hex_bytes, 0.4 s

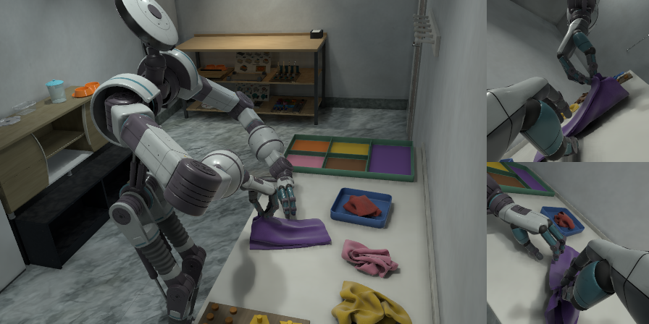R 8 917 1386, 0 100 0, 100 0 4, 0, tips 23 52 151, 31 70 154, 6 66 152. L 105 981 1466, 8 68 -73, -7 73 68, 39, tips 21 -28 153, 30 -88 154, 6 -88 154. Base. Camera 1024, -3 45 89, 100 7 0

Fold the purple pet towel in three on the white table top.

8008027F4800800800FFF8008008008008008008008008008227958BC8788A7899C348057BA7F98008317FA8008247FA800800800
